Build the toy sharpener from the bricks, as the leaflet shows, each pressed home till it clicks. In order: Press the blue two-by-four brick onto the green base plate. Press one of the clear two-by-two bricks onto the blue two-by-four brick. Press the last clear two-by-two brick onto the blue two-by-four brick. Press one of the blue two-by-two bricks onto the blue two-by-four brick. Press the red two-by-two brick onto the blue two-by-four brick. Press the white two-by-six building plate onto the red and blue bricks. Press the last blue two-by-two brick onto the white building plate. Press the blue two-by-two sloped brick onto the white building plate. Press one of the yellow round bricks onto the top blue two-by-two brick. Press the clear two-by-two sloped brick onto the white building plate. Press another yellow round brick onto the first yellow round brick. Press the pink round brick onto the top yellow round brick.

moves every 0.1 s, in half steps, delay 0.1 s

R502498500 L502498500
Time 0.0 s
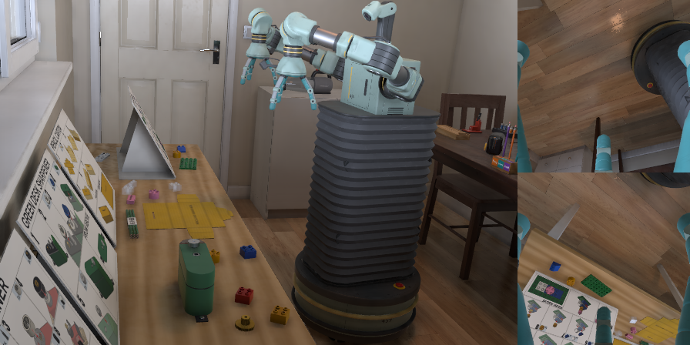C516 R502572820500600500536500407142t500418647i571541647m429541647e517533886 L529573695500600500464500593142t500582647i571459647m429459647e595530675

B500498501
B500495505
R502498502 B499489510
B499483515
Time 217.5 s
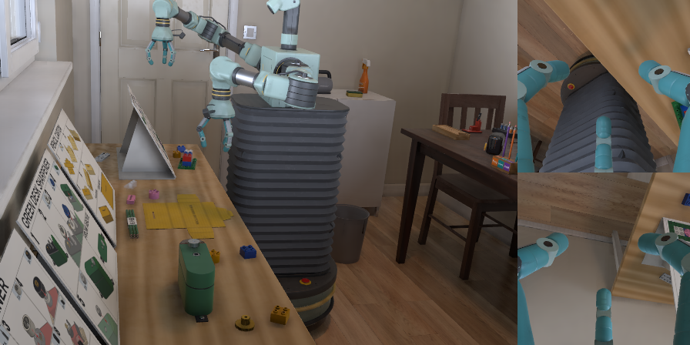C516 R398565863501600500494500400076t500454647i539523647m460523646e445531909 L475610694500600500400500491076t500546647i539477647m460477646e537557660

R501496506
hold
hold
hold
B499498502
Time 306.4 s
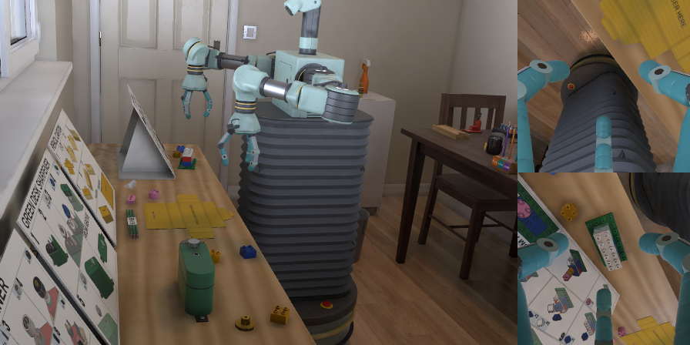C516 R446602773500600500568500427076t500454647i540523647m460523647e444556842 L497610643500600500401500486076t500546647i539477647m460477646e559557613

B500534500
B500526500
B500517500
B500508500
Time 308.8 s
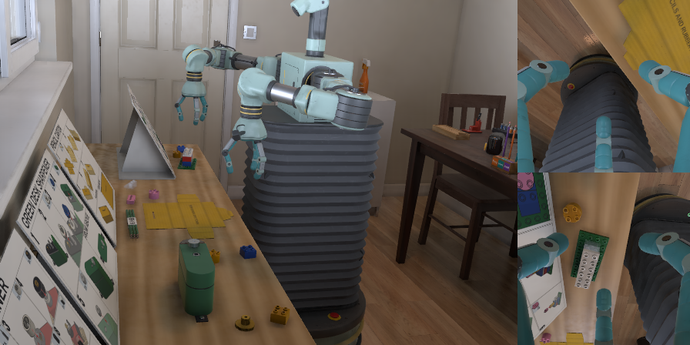C516 R443610786501600500599499484076t500454647i540523647m460523647e464555852 L500610626500600500401500486076t500546647i539477647m460477646e563557596

R489524565500460502500
R489532567500462502500
R487546567500462502500
R487560567500464500500
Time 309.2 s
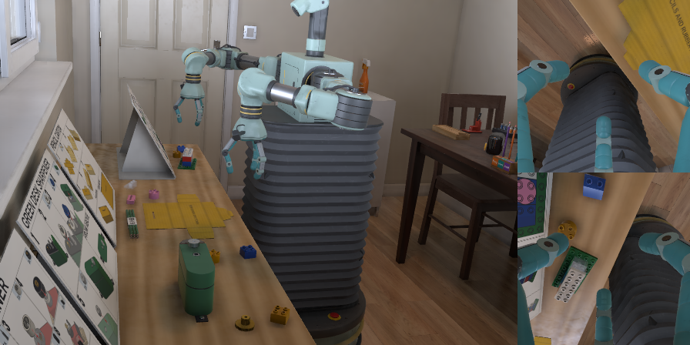C516 R441614796500600500600500508076t500454647i540523647m460523647e472556860 L500610626500600500401500486076t500546647i539477647m460477646e563557596

R484566560500466500500
R484562552500472500500
R488550540500478500500
R494538531500484500500
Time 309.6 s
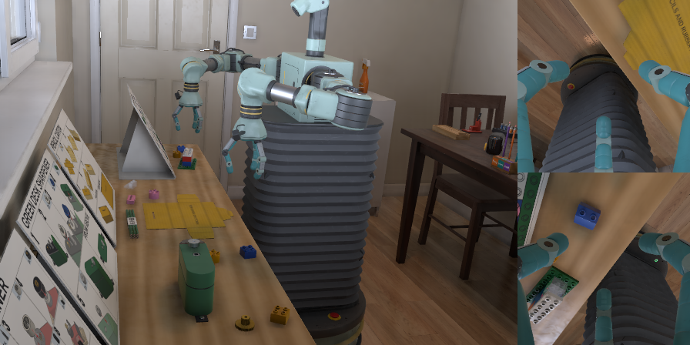C516 R438624807501600500596499528076t500454647i540523647m460523647e477559864 L500610627500600500401500487076t500546647i539477647m460477646e563557596

R498522520
hold
hold
hold
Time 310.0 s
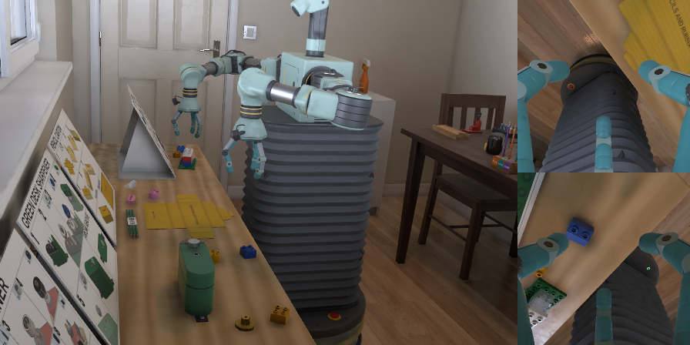C516 R437629811501600500594499534076t500454647i540523647m460523647e479561866 L500610627500600500401500487076t500546647i539477647m460477646e563557596

hold
hold
hold
R500496498
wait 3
L504502489500498500500
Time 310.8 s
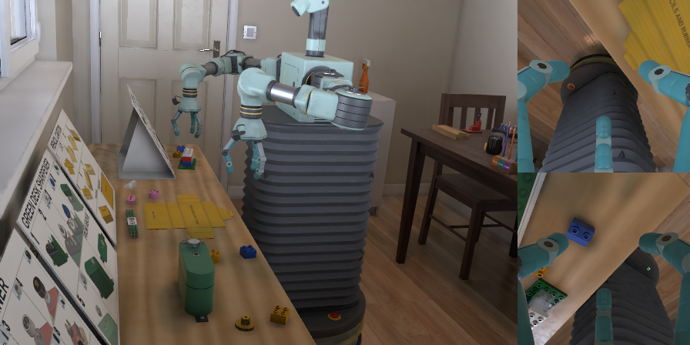C516 R437629810501600500594499534076t500454647i540523647m460523647e479561866 L500610627500600500401500487076t500546647i539477647m460477646e563557596

L505506474500496500500
L509510455500492500500
L512514439500488500500
L513518421500484500500
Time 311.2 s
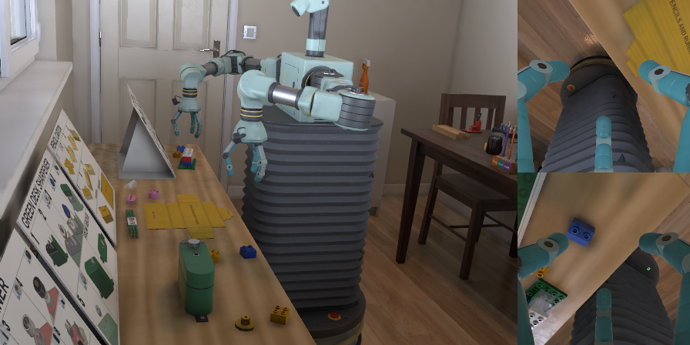C516 R437629810501600500594499534076t500454647i540523647m460523647e479561866 L501611622500600500401500484076t500546647i539477647m460477646e566557596

L516522407500482500500
L516524399500482502500
R502498500 L514524397498482502500
L510522396498480502500
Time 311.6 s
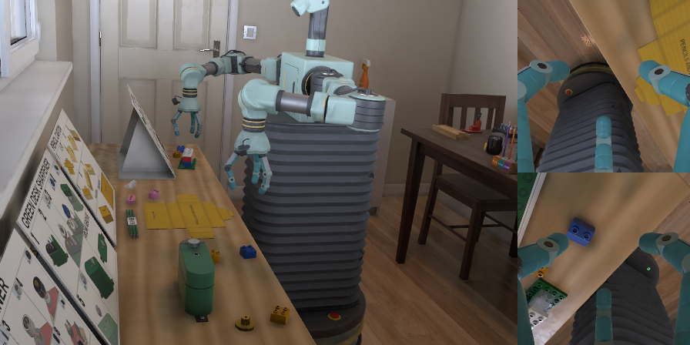C516 R437629810501600500594499534076t500454647i540523647m460523647e479561866 L503615606500600500404500474076t500546647i539477647m460477646e572558597

L508522396498480500500
L512524398498480500500
L515528401498484500500
L516538405498486500500
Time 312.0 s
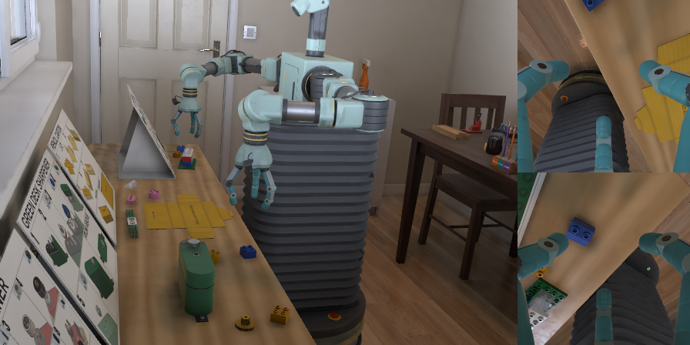C516 R437629810501600500594499534076t500454647i540523647m460523647e479561866 L505620589501600500407501463076t500546647i539477647m460477646e575558597

L515546411500490502500
L515552425
L516552440498496502500
L514544458
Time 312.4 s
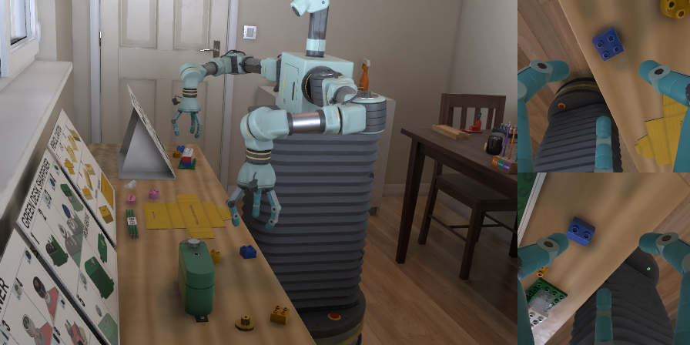C516 R437629810501600500594499534076t500454647i540523647m460523647e479561866 L508628574500600501409500458076t500546647i539477647m460477646e574559597

L512534472
L507518483
hold
hold
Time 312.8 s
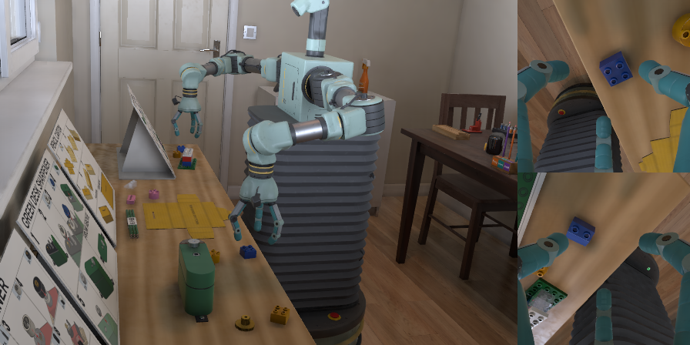C516 R437629810501600500594499534076t500454647i540523647m460523647e479561866 L509633569500600500410500457076t500546647i539477647m460477646e573560597

hold
Li492505500m507504501
Li496502502m504502502
Li496502502m504502502
Li496502502m504502502
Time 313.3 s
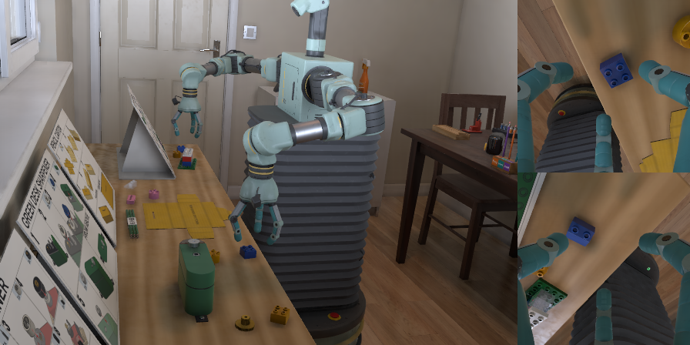C516 R437629810501600500594499534076t500454647i540523647m460523647e479561866 L509634569500600499410500457070t500546647i535480648m464479647e573560597

hold
Li496503502m504503502
Li495503501m504503501
Li494503501m505503501
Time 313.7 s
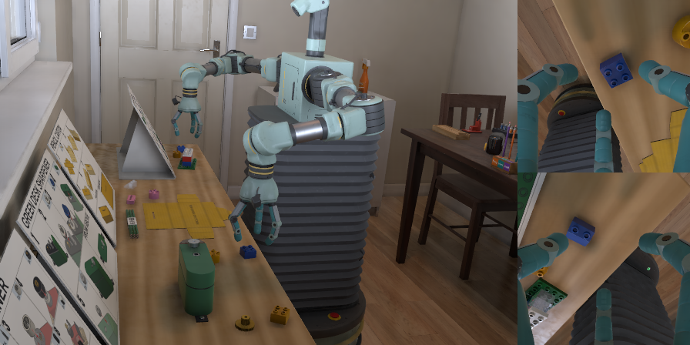C516 R437629810501600500594499534076t500454647i540523647m460523647e479561866 L509634569500600499410500457064t500546647i532482650m467481650e573560597

Li493504500m506503500
Li493504499m507504500
Li492505499m507504500
Li492505498m507504499
